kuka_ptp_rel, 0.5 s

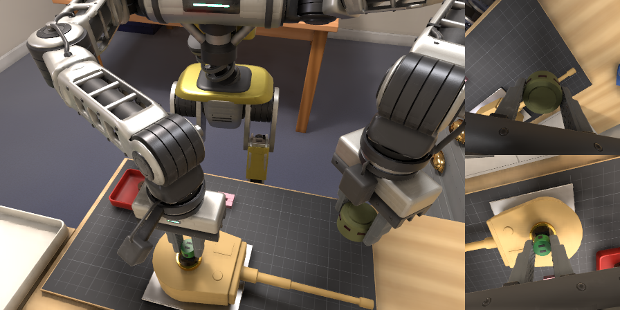R joints 90 -2 -87 50 -92 92 -121, 539 24 113, 0 0 -100, -11 -99 0, 22. L joints 122 40 -126 82 116 -81 155, 508 264 181, 0 1 -100, 85 53 0, 48. Torso joints 409. Base. Camera 765 119 555, -69 -8 -72, -11 99 0

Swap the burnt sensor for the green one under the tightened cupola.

R: PTP_REL {A1 -0.43, A2 0.26, A3 -0.21, A4 0.35, A5 -0.20, A6 -0.41, A7 0.08}
R: GRIP(0.4)
L: GRIP(38.5)
